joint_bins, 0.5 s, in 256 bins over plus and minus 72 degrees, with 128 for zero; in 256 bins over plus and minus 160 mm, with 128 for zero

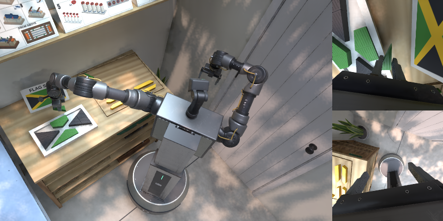R joints 139 3 -113 99 -61 45 -172, 456 -26 274, 0 0 -100, 0 -100 0, 110. L joints 45 134 -103 83 -44 35 -9, -87 783 93, 0 0 -100, 85 52 0, 25. Torso joints 681. Base. Camera -751 62 1574, 54 5 -84, 35 -92 17

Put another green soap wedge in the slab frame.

128 128 128 128 128 128 128 255 142 124 101 95 130 146 123 48 128 128 128 128
